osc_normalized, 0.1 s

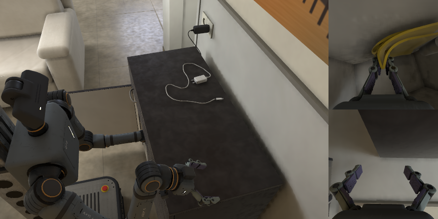R 598 -299 949, 85 0 -53, -1 100 0, 106. L 597 277 441, 70 30 -65, -22 95 20, 8. Camera 388 -619 1671, 13 67 -73, 98 -21 -1

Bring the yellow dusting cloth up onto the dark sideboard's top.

[-0.003, -0.003, 0.001, 0.000, 0.000, 0.000, -1.00, -0.124, 0.013, 0.034, -0.003, 0.038, -0.045, 0.92]
